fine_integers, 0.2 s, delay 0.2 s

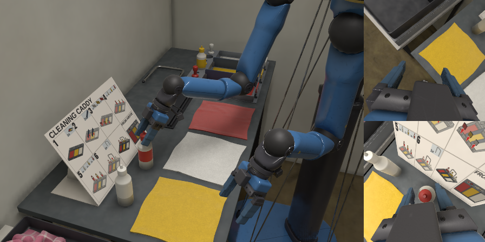R 629 -33 960, 55 15 -82, 26 -97 0, 55. L 417 360 979, 50 7 -86, 14 -99 0, 94. Base. Camera 689 977 1708, -17 -81 -56, -98 20 0
62860,-3288,95989,-28986,-3837,-9093,5495,41683,35987,97858,-29895,-2169,-8070,9400,0,0,0

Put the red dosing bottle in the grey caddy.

63157,-3176,95741,-28969,-3842,-9133,5495,41666,35983,97865,-29896,-2169,-8073,9400,-5,-11,-1
